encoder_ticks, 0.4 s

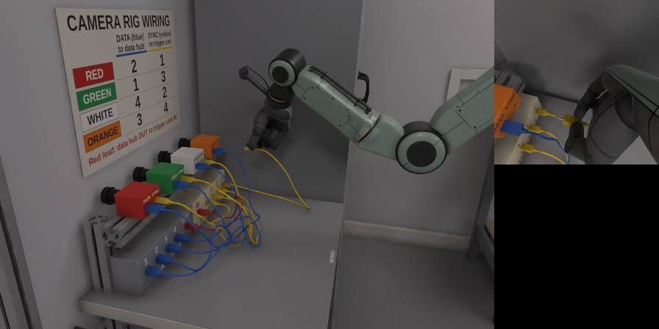R joints -16 36 88 -22 -106 96, 745 133 168, 31 36 -88, 19 -93 -31, 0, tips 22 42 128, 25 68 131, 8 54 75, -13 52 67. Torso joints 631. Camera 197 963 512, 53 -77 -36, -83 -56 0
1861,2463,3049,1795,840,3137,0,22,42,128,25,68,131,8,54,75,-13,52,67,631

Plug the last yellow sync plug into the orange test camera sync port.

1862,2525,2927,1799,895,3165,0,23,52,124,27,58,126,8,53,76,-13,52,67,631
